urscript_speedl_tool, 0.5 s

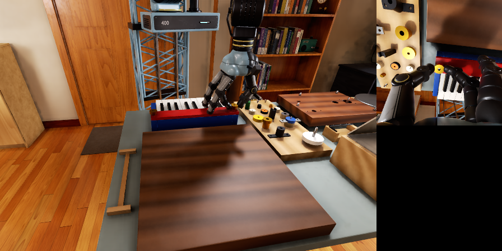R 164 281 636, 0 100 0, -97 0 -23, 20, tips 0 -23 176, 30 98 176, 0 20 177, -30 95 176. Camera 337, 1 51 86, 100 -1 0

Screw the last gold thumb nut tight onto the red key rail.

speedl(in_tool([-0.001, 0.002, 0.000, 0.00, 0.00, 1.85]), a=5)
rq_move(246)
set_thumb([0.000, 0.000, 0.000])
set_index([0.000, 0.000, 0.000])
set_middle([0.000, 0.000, 0.000])
set_ring([0.000, 0.000, 0.000])
